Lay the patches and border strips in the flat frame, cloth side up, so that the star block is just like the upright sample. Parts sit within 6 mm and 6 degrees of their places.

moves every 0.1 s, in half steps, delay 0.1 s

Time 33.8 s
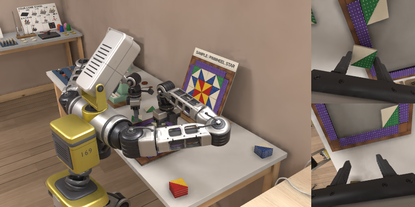C527 R509685540499600501585500553070e550646486 L468703610501600501492501400055e402640640

R594510436499500498504 L475518422498598501500e525500498
R579510447 L476516430498588501500
R561508457498500501500 L480512441498574501500
R541504473 L486510458498552501500
R524502483 L491506475500532500500
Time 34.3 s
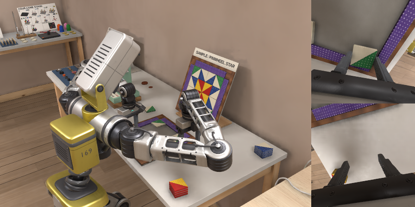C527 R530687526499600500585500553074e545651458 L461707591500600500421500438055e409641640

R512502492 L496502489500514500500
L499502498500504500500
hold
L500500500
L500500500
L500508500
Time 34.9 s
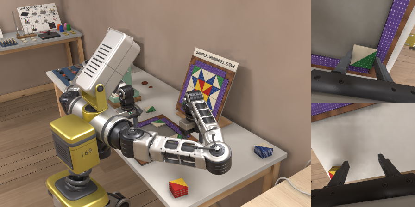C527 R533688524500600500585500553074e544652455 L461708589500600500415500447055e411641640

L499516503497500499500
L499514503
L496508501
hold
L498500501500498500519
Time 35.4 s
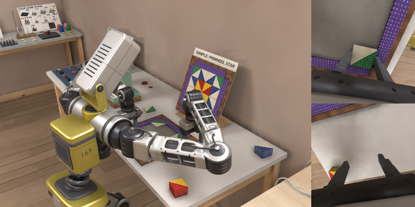C527 R533688524500600500585500553074e544652455 L460711589501600499415500447055e409643640

hold
L500500500
hold
L500498500
L501488504500498500500
L505480513500492500500
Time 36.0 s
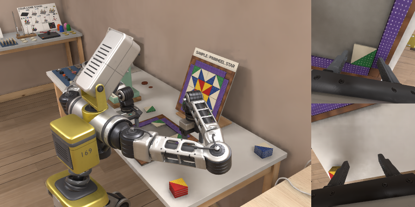C527 R533688524500600500585500553074e544652455 L460711589501600499416500446074e409643640

L513480538500480500500
L522484564500464500500
L532492593501446502500
L543498616501432502500e479500501
L545502628500426500500e489498500
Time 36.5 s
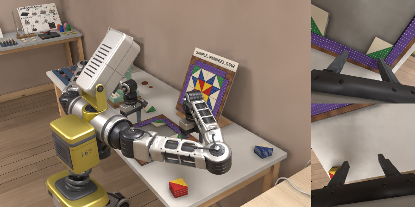C527 R533688524500600500585500553074e544652455 L465706603500600499434500425074e403642640

L546502632502422499500
L547504634502422499500
L547508630503424501500
L541512617503432501500
L534512598502442499500
